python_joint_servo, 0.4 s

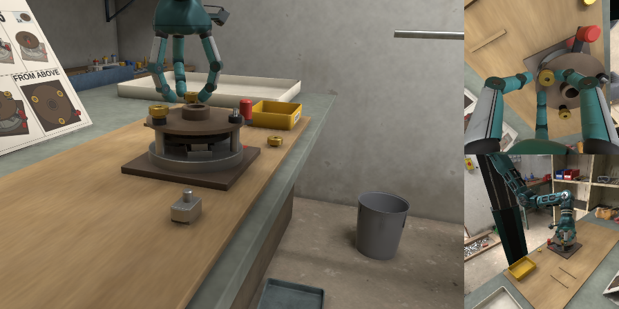R joints -36 25 78 -37 -90 -113, 486 219 117, -2 0 -100, -81 59 1, 40, tips 0 -26 152, 28 16 154, -23 13 153. Torso joints 842. Base. Camera 21 681 237, 58 -74 -34, -78 -62 2
arm.servo_j([-0.634, 0.438, 1.365, -0.650, -1.568, -1.964])
arm.gripper.move(0.040)
arm.move_thumb(0.000, -0.026, 0.152)
arm.move_index(0.028, 0.016, 0.154)
arm.move_middle(-0.023, 0.013, 0.153)
torso.move(0.842)
base.move(0.000, 0.000, 0.000)

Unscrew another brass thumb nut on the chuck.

arm.servo_j([-0.549, 0.311, 1.565, -0.198, -1.213, -2.841])
arm.gripper.move(0.024)
arm.move_index(0.017, 0.009, 0.149)
base.move(0.000, 0.000, -0.001)
